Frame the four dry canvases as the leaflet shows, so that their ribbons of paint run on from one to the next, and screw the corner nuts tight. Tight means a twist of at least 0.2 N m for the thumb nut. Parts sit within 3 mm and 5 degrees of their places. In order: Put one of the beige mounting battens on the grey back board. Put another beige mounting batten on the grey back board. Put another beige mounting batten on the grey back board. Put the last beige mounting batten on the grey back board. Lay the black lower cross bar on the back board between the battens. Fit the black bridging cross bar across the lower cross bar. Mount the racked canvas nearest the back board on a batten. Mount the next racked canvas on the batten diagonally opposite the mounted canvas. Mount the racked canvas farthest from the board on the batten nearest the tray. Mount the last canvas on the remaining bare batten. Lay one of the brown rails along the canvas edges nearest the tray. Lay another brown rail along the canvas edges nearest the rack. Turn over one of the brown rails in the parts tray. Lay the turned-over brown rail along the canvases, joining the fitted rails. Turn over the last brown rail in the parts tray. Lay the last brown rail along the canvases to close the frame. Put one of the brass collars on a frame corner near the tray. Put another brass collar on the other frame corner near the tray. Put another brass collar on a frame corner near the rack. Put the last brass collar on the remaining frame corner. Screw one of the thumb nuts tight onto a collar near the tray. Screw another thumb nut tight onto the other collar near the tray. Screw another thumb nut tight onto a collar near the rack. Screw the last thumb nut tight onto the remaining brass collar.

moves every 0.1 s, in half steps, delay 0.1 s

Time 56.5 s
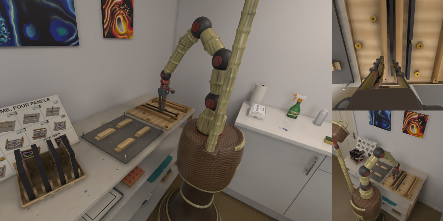C527 R510643547500600499551501586022e551492497

R541498574
R529498552
R515498526
hold
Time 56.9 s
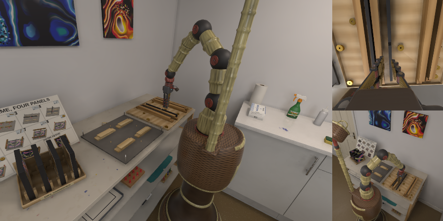C527 R517643560500600499552501586022e552494502

hold
hold
hold
hold
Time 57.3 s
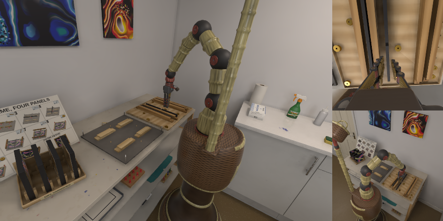C527 R518643561501600500552500586022e552494503

R501498497
hold
Re492490513
Re492490513
R501496497
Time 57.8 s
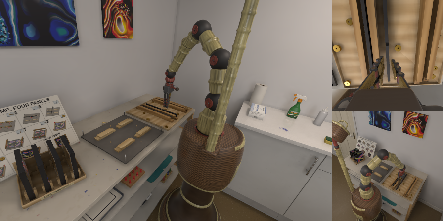C527 R518643561501600500552500586022e552494503

hold
R494500502
R479508511
R460516523
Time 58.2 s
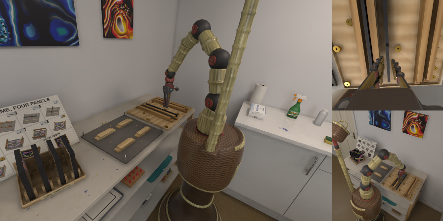C527 R516644562501600500552500586022e550494505

R445524533
R449530531
R466540517
R487540506
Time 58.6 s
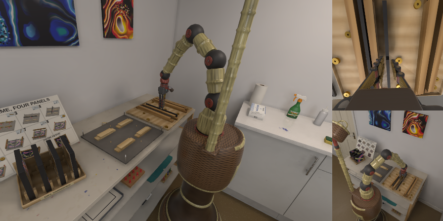C527 R507650568501600499552500586022e545500510

R499532498
R501518497
R501506497
hold
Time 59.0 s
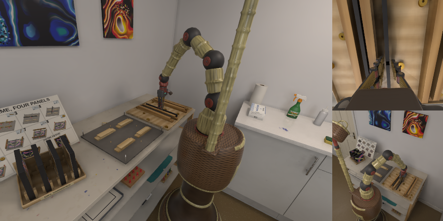C527 R506656568501600500552500586022e542504514

hold
R501496497500500500478
hold
hold
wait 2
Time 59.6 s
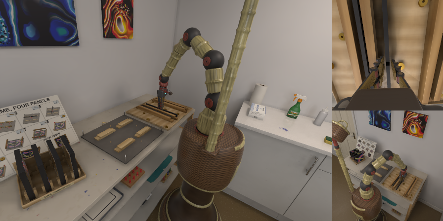C527 R506656568501600500552500586017e542504514

hold
hold
hold
hold
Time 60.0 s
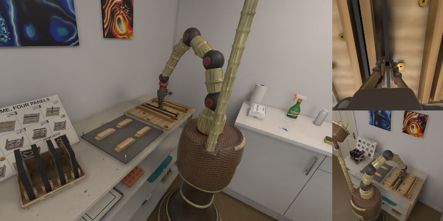C527 R506656568501600500552500586012e542504514

hold
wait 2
R501472497
R499444496
R495418489501504502500
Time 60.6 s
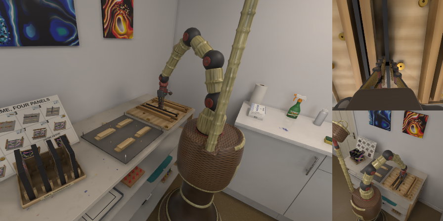C527 R506655568501600500552500586011e542504514

R489416472498510501500
R470440446500522500500
R453470421500536500500
R444494403499544498500
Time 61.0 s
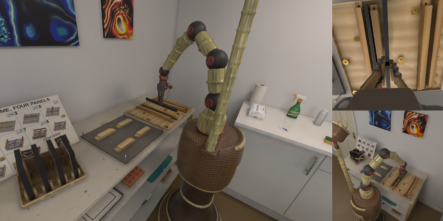C527 R502640562500600501560499580011e544494502

R440496401498544501500
R442498399498544501500
R443498398499546503500
R443498398497546502500
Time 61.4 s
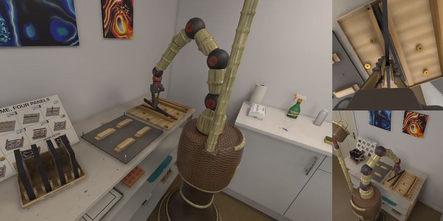C527 R490640542501600501582498558011e540492492

R443498398497546502500
R443496401498546501500
R443496401498544501500
R443496401498544501500
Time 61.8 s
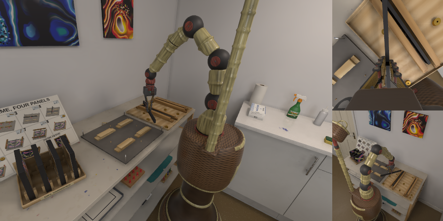C527 R480640525501600501594499533011e537491485

R443498398497546502500
R445498400498546504500
R443498401497546502500
R444498403498544501500
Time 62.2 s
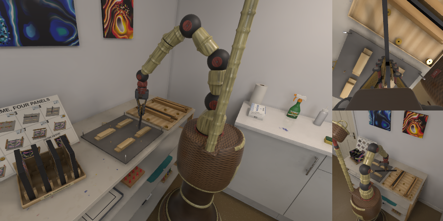C527 R468640505501600501600499502011e532492477

R443498401498544501500
R443498401498546501500
R444498403497546502500
R451504413497542502500
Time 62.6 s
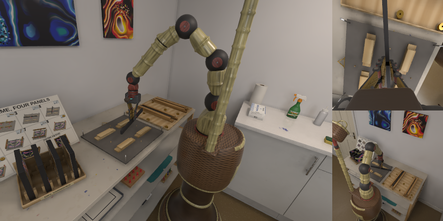C527 R457640486501600501596499472011e525493468

R460512428498536501500
R475528454498522501500
R489534479
R499526496
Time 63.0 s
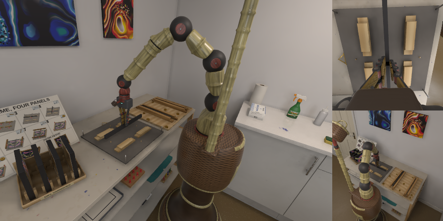C527 R448643471502600501586499449011e519497462

hold
hold
R503496501
hold
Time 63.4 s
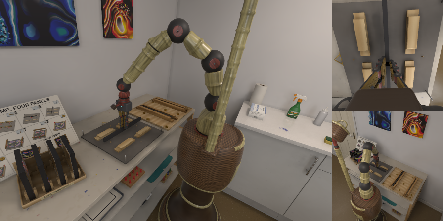C527 R448646471501600500586499449011e517499462

hold
hold
R502496503
hold
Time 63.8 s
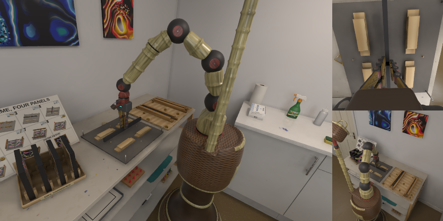C527 R447646471501600500586499449011e517499462

hold
hold
R504512499
R504528499
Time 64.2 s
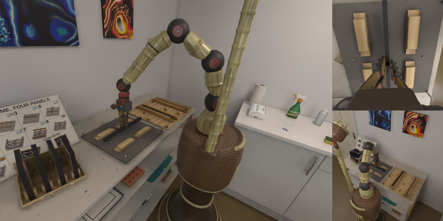C527 R447646471501600500586499449011e517499462

R506534498
R503524501
R504516499
R506514501
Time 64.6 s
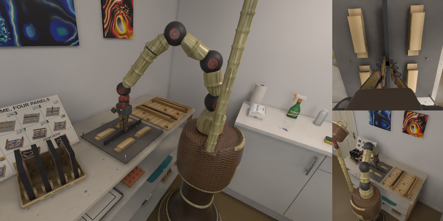C527 R448653471501600500586499449011e514502463

R503508501
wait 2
R503498501500500500514
R503498501500500500511
hold
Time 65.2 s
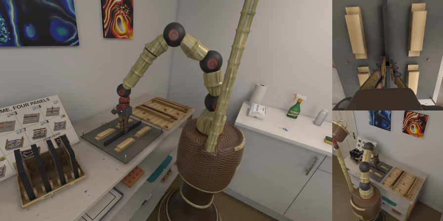C527 R448655471501600500586499449011e512503463

hold
hold
hold
hold
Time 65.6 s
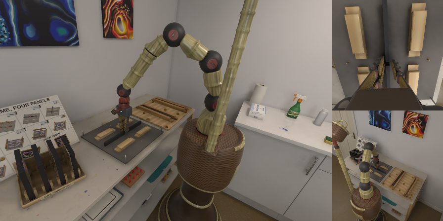C527 R448655471501600500586499449022e512503463

hold
R504482502
R504460502
R517442511501494502512
R541442526500482500500
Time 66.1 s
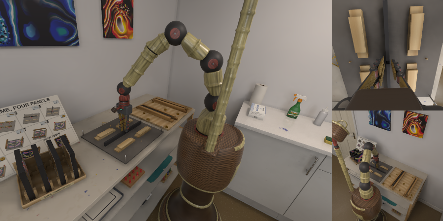C527 R448649471501600500587500450022e516499463

R564458547500470500500
R580478560500460500500
R590494568500456500500
R592498569501454497500
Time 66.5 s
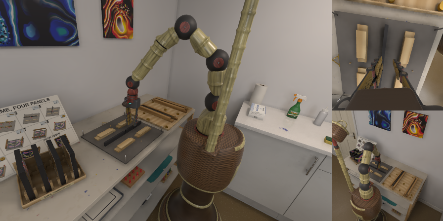C527 R463644482500600500596500473034e528493467

R592496569502454499500
R592496569502454499500
R592496569502454499500
R592496569502454499500
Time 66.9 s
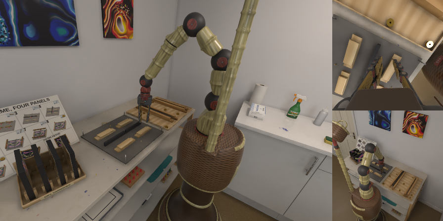C527 R481643495500600499600500504034e538489473

R592498569502454499500
R593498570503454498500
R593496570503454498500
R592496569503454498500
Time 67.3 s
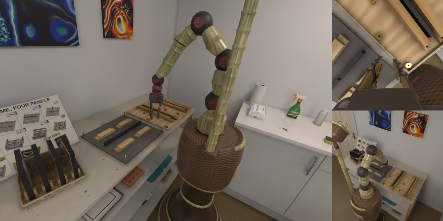C527 R499643509499600500593501536034e548487477

R592496569501456497500
R595498569501456497500
R593496570503454498500
R593496570503454498500
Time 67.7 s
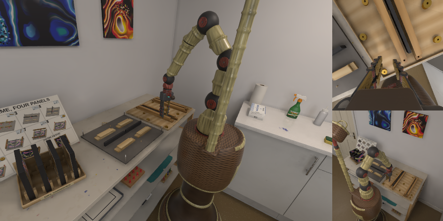C527 R515643520499600499580501559034e554486481

R590496565503456498500
R584498563502460496500
R570498552502466496500
R552498540502474496500
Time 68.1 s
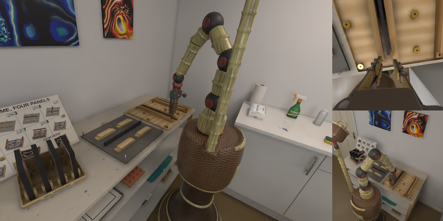C527 R533643534499600499557501582034e562485487

R531498523503484498500
R515498509
hold
hold
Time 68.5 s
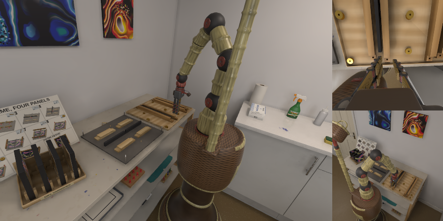C527 R537643537500600500551500586034e564486488

R499496498
hold
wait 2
R501496497
hold
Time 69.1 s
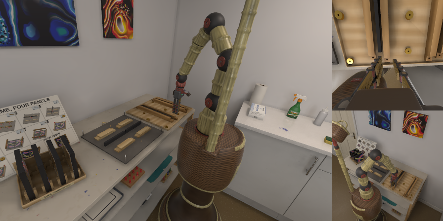C527 R537643537500600500552500586034e564485487

hold
R501498497
hold
R501500497
R501518497
R501538497498500501500
R501554497
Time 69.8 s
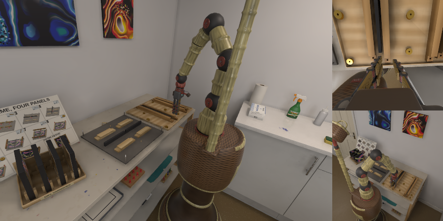C527 R537645537500600500552500586034e563486488

R502554499
R503544498
R503530498
Re482506524
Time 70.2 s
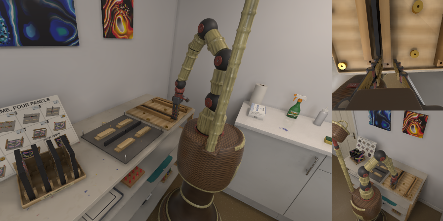C527 R537656537500600499552501586034e558493498

R502502496
hold
R499498498500500500478
hold
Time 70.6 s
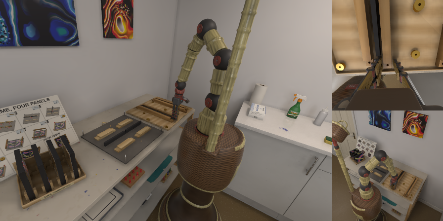C527 R537657537500600499552501586034e558493499

hold
hold
hold
hold
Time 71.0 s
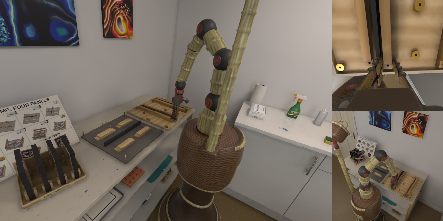C527 R537657537500600499552501586024e558493499

hold
hold
hold
hold
